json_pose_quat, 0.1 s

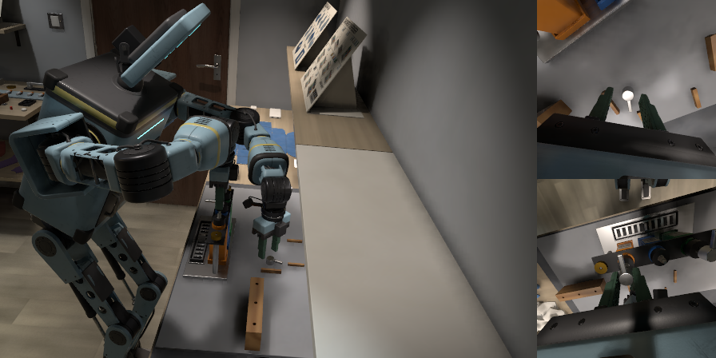R 402 -102 219, 0 0 -100, -19 98 0, 23. L 544 -58 55, -1 -1 -100, 52 85 -2, 46. Base. Camera 692 -1065 831, -15 87 -47, 97 21 8
{"right": {"position": [0.402, -0.102, 0.219], "rotation": [0.002, -0.095, 0.995, -0.001], "gripper": 0.023}, "left": {"position": [0.544, -0.058, 0.055], "rotation": [0.004, -0.271, -0.963, 0.008], "gripper": 0.046}, "base": [0.000, 0.000, 0.000]}

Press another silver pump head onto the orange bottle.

{"right": {"position": [0.404, -0.103, 0.214], "gripper": 0.000}, "left": {"position": [0.546, -0.057, 0.050], "rotation": [0.004, -0.284, -0.959, 0.008]}}
